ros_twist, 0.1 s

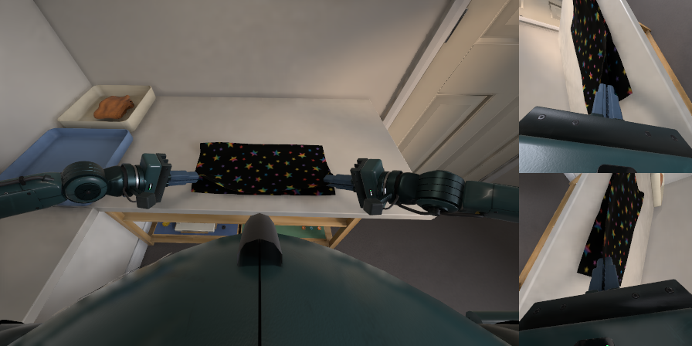R 404 -182 843, 53 64 -56, 36 42 83, 2. L 413 175 845, 47 -68 -56, -33 45 -83, 2. Base. Head 0 52. Camera 105 0 1251, 62 0 -78, 0 -100 0

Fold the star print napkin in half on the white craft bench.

right_twist: {linear: {x: 0.001, y: -0.002, z: -0.001}, angular: {x: 0.09, y: -0.07, z: 0.18}}
right_gripper: {position: 0.001}
left_twist: {linear: {x: 0.002, y: 0.006, z: 0.008}, angular: {x: -0.15, y: -0.09, z: -0.18}}
left_gripper: {position: 0.003}
cmd_vel: {linear: {x: 0.000, y: 0.000}, angular: {z: 0.00}}
head: {pan: 0.00, tilt: 0.00}
